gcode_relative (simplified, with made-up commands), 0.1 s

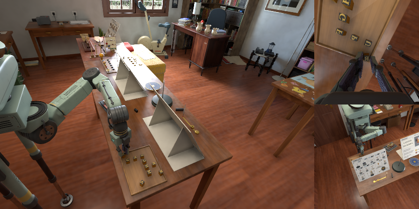R 557 -160 50, 0 -1 -100, -94 -35 0, 20. Base. Camera 457 -680 746, 37 71 -60, 90 -42 6

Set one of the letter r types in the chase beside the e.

G91 G1 X-0.4 Y-0.6 Z-1.7
